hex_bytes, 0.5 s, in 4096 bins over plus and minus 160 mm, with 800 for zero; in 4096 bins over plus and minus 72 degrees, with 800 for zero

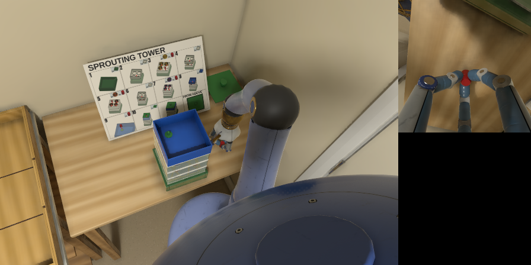R 176 1013 538, 0 100 0, -27 0 96, 11, tips 0 -11 146, 13 7 146, -13 8 146. Base. Camera 1047, 7 86 50, 100 -9 0

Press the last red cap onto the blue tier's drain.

80D8033B3800800800FFB800800800800800800800800800800800800
